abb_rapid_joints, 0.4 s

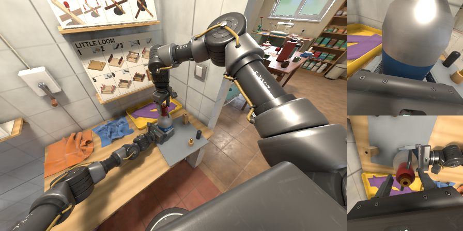R joints 113 11 -127 78 -63 28 -58, 611 -164 230, 0 0 -100, -58 82 0, 66. L joints 50 3 -88 60 8 5 -126, 616 -174 65, 46 -87 -17, -89 -46 0, 92. Torso joints 789. Base. Head -22 45. Camera 126 -30 668, 66 -26 -70, -37 -93 0
T_ROB_R: MoveAbsJ [113.1,10.9,-126.9,78.1,-62.8,28.4,-58.5], vmax, fine, tool0;
T_ROB_R: g_MoveTo 66.3;
T_ROB_L: MoveAbsJ [49.7,3.1,-87.9,60.2,7.7,5.3,-125.6], vmax, fine, tool0;
T_ROB_L: g_MoveTo 91.7;
Set_torso [789.1];
Set_base [0.0,0.0,0.0];
Set_head [-21.7,44.7];

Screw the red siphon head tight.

T_ROB_R: MoveAbsJ [112.1,11.0,-127.0,78.4,-62.2,27.4,-57.9], vmax, fine, tool0;
T_ROB_L: MoveAbsJ [49.8,3.0,-87.9,60.1,7.6,5.2,-125.6], vmax, fine, tool0;
T_ROB_L: g_MoveTo 80.0;
Set_head [-21.9,44.7];
